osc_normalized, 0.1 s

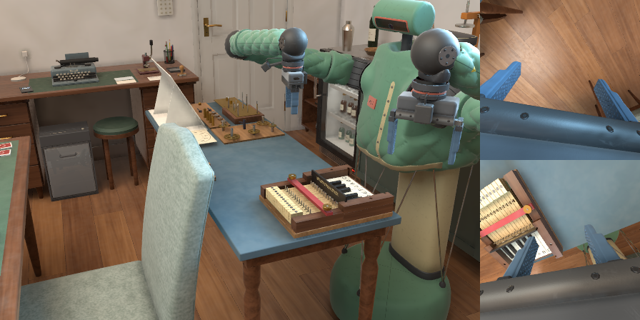R 590 133 1093, 1 1 -100, -23 -97 -1, 70. L 596 752 1167, 1 0 -100, -64 77 0, 110. Camera 1269 1499 1557, -31 -86 -39, -94 35 -2

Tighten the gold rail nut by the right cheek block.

[-0.053, -0.133, -0.010, 0.003, -0.002, 0.077, -0.28, 0.001, -0.001, 0.000, 0.000, 0.000, 0.000, -1.00]
